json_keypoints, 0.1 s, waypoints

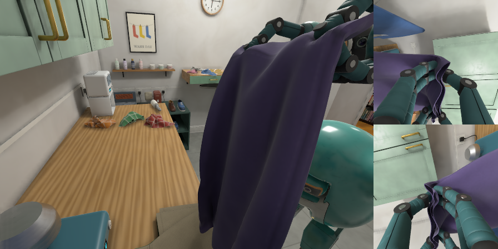R 579 13 1415, 98 -20 -9, -5 19 -98, 0, tips 0 -11 145, 12 3 147, -12 3 146. L 604 131 1435, 98 -19 -9, 6 -19 98, 0, tips 0 11 146, 12 -5 148, -12 -3 146. Base. Camera 817 233 1433, -42 -79 -44, -89 45 3
{"right": {"points": [462.1, 36.5, 1425.9, 579.8, 10.9, 1424.9, 578.7, 14.6, 1405.3], "thumb": [0.0, -10.9, 145.4], "index": [11.5, 3.5, 146.7], "middle": [-11.5, 3.4, 145.8]}, "left": {"points": [487.1, 153.8, 1446.4, 604.9, 128.8, 1445.0, 603.8, 132.5, 1425.4], "thumb": [0.0, 11.1, 146.4], "index": [11.5, -4.7, 147.8], "middle": [-11.5, -3.1, 146.1]}, "base": [0.0, 0.0, 0.000]}

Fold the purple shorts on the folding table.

{"right": {"points": [462.0, 36.2, 1428.2, 579.7, 10.5, 1425.7, 578.3, 14.1, 1406.1], "thumb": [0.0, 17.2, 128.8], "index": [11.5, -18.5, 134.6], "middle": [-11.5, -16.6, 134.2]}, "left": {"points": [486.9, 153.3, 1445.5, 604.6, 128.2, 1444.4, 603.5, 131.9, 1424.8], "thumb": [0.0, -19.8, 127.8], "index": [11.5, 20.2, 133.9], "middle": [-11.5, 17.2, 134.5]}, "base": [0.5, -0.5, 0.000]}
